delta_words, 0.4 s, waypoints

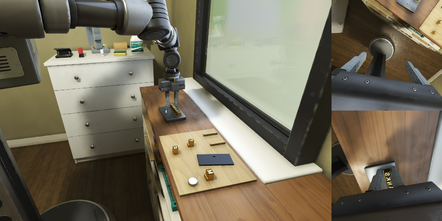R 22 390 838, 0 100 0, 95 0 31, 28. L -248 101 721, 0 100 0, 50 0 -87, 110. Camera 424, -1 45 89, 100 2 0

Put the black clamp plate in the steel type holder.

R away 1 tipaway 0 open 2 L near 1
